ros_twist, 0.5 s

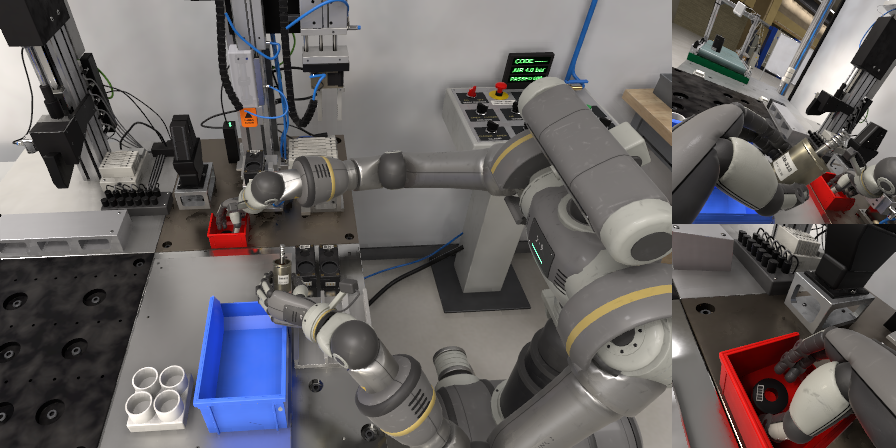R 775 -343 13, 28 20 -94, 58 -82 0, 41, tips 13 12 104, 19 65 106, 5 66 105, -9 35 49, -18 34 44. L 623 -36 179, 13 -95 -29, -99 -9 -15, 28, tips 12 -18 104, 17 -59 105, 4 -59 105, -10 -59 102, -23 -54 92. Camera 562 535 836, -5 -73 -68, -100 6 0

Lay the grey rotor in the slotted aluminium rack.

right_twist: {linear: {x: 0.000, y: 0.003, z: 0.083}, angular: {x: 0.00, y: 0.00, z: -0.02}}
right_gripper: {position: 0.041}
right_thumb: {thumb_x: 0.000, thumb_y: 0.003, thumb_z: 0.000}
right_index: {index_x: 0.000, index_y: 0.000, index_z: 0.000}
right_middle: {middle_x: 0.000, middle_y: -0.002, middle_z: 0.000}
right_ring: {ring_x: 0.000, ring_y: -0.003, ring_z: 0.009}
right_little: {little_x: 0.000, little_y: 0.001, little_z: 0.002}
left_twist: {linear: {x: 0.000, y: 0.000, z: 0.000}, angular: {x: 0.00, y: 0.00, z: 0.00}}
left_gripper: {position: 0.013}
left_thumb: {thumb_x: 0.000, thumb_y: 0.000, thumb_z: 0.000}
left_index: {index_x: 0.000, index_y: 0.000, index_z: 0.000}
left_middle: {middle_x: 0.000, middle_y: 0.000, middle_z: 0.000}
left_ring: {ring_x: 0.000, ring_y: 0.000, ring_z: 0.000}
left_little: {little_x: 0.000, little_y: 0.000, little_z: 0.000}
